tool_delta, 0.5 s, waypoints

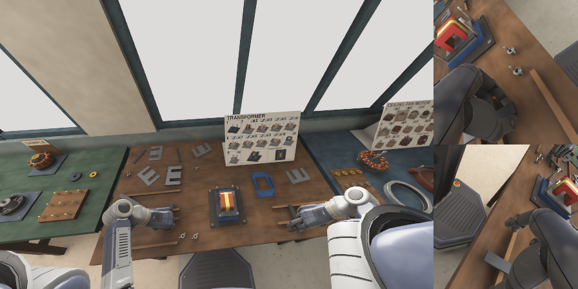R 366 686 137, 1 100 -2, -99 0 -13, 96, tips 15 -12 123, 24 105 124, 7 106 126, -10 40 66, -21 39 59. L -213 718 139, 0 100 1, -99 0 -10, 6, tips 15 -32 124, 15 -61 125, 6 -45 63, -10 -42 56, -22 -41 51. Base. Camera 1541, 0 76 65, 100 0 0

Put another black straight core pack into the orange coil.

R500500500t500500500i500500500m500500500r500500499l500500500 L497501480500500500494t501487496i502512496m500500500r500498499l500499500 B500500500
